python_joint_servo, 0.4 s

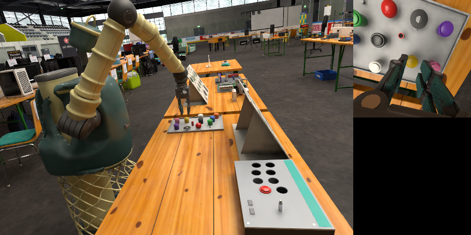R joints 149 -7 51 113 -29 -46 -21, 505 198 84, 1 0 -100, -100 -2 -1, 29. Torso joints 456. Base. Camera 727 -1064 515, -21 92 -34, 98 17 -13
arm.servo_j([2.594, -0.114, 0.887, 1.971, -0.511, -0.794, -0.374])
arm.gripper.move(0.029)
torso.move(0.456)
base.move(0.000, 0.000, 0.000)

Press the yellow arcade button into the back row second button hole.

arm.servo_j([2.570, -0.141, 0.861, 1.982, -0.527, -0.742, -0.366])
